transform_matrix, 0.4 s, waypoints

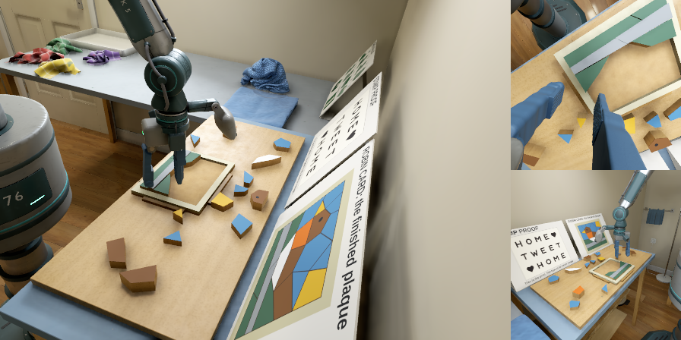R 431 230 85, 0 0 -100, 53 85 0, 52. Camera 887 -199 554, -41 71 -58, 83 55 9
matrix: -0.847 0.532 0.003 0.431 0.532 0.847 -0.003 0.230 -0.004 -0.001 -1.000 0.085; gripper: 0.052

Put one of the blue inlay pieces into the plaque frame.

matrix: -0.992 0.129 0.002 0.460 0.129 0.992 -0.003 0.234 -0.003 -0.003 -1.000 0.085
